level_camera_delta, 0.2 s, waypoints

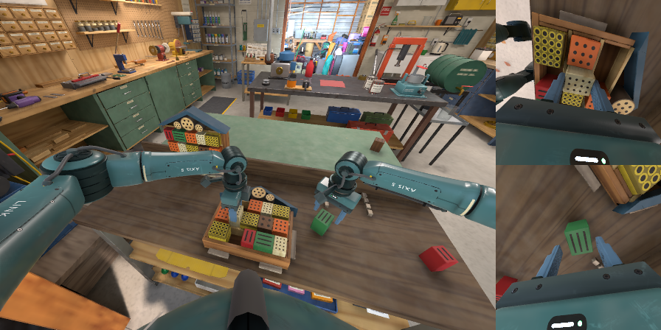R 265 496 342, 0 100 0, -70 0 71, 64. L -38 490 346, 0 100 -5, 26 5 97, 47. Base. Head 0 40. Camera 588, 0 64 77, 100 0 0

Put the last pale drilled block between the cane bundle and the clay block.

R500500500 L500506500501500500491 B500500500
